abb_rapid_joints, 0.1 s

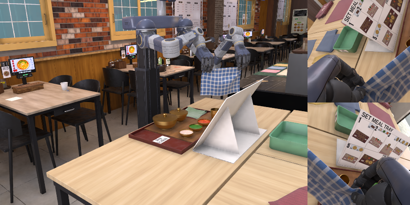R joints 19 84 -81 112 52 -116 107, 436 -70 271, 0 0 -100, 89 -45 0, 0, tips 16 42 122, 23 54 125, 4 51 124, -13 47 122, -27 49 109. L joints 5 49 -12 89 32 -104 -21, 554 101 273, 0 0 -100, -73 68 0, 0, tips 15 -45 122, 22 -56 127, 3 -52 125, -13 -47 122, -28 -49 109. Torso joints 636. Base. Camera 1225 -1452 547, -64 72 -28, 75 66 -4
T_ROB_R: MoveAbsJ [19.2,84.3,-80.7,111.7,52.3,-115.6,106.9], vmax, fine, tool0;
T_ROB_R: g_MoveTo 0.0;
T_ROB_R: Set_thumb [15.8,42.3,122.5];
T_ROB_R: Set_index [22.6,54.2,125.5];
T_ROB_R: Set_middle [3.8,51.0,123.8];
T_ROB_R: Set_ring [-12.5,47.3,121.6];
T_ROB_R: Set_little [-27.2,49.3,109.3];
T_ROB_L: MoveAbsJ [5.5,49.5,-11.9,89.4,31.9,-103.7,-20.6], vmax, fine, tool0;
T_ROB_L: g_MoveTo 0.0;
T_ROB_L: Set_thumb [15.3,-45.5,122.3];
T_ROB_L: Set_index [22.1,-55.7,126.8];
T_ROB_L: Set_middle [3.2,-51.9,125.2];
T_ROB_L: Set_ring [-12.7,-46.9,121.7];
T_ROB_L: Set_little [-27.7,-49.0,109.2];
Set_torso [636.2];
Set_base [0.0,0.0,0.0];

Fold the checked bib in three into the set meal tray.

T_ROB_R: MoveAbsJ [19.4,84.2,-80.7,111.7,52.2,-115.4,106.7], vmax, fine, tool0;
T_ROB_R: Set_thumb [18.5,63.6,112.0];
T_ROB_R: Set_index [19.8,38.5,118.6];
T_ROB_R: Set_middle [4.4,46.6,121.3];
T_ROB_R: Set_ring [-12.5,47.8,121.6];
T_ROB_R: Set_little [-27.1,49.3,109.3];
T_ROB_L: MoveAbsJ [5.4,49.6,-11.9,89.1,31.8,-103.5,-20.7], vmax, fine, tool0;
T_ROB_L: Set_thumb [18.2,-66.6,111.9];
T_ROB_L: Set_index [19.3,-36.3,118.6];
T_ROB_L: Set_middle [4.6,-44.6,121.4];
T_ROB_L: Set_little [-27.6,-49.0,109.2];
Set_base [2.2,-1.1,-0.7];
